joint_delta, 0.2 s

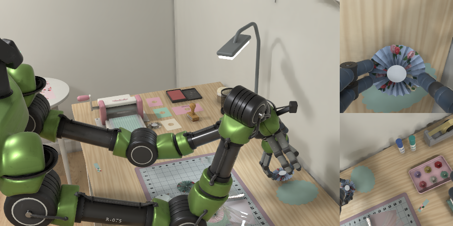R joints 12 67 95 46 -110 125, 724 -267 321, 57 -5 -82, -32 -93 -17, 126, tips 0 -75 146, 12 74 147, -12 74 147. L joints -17 65 47 -11 -58 -163, 863 -8 53, 25 -8 -97, 97 -4 25, 54, tips 0 35 145, 12 -36 147, -12 -36 147. Torso joints 307. Camera 156 -1222 993, 23 86 -46, 96 -28 -3

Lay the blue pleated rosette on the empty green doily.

Rt500500500i500500500 L470544402474569532485t500488498i500510499m500511499
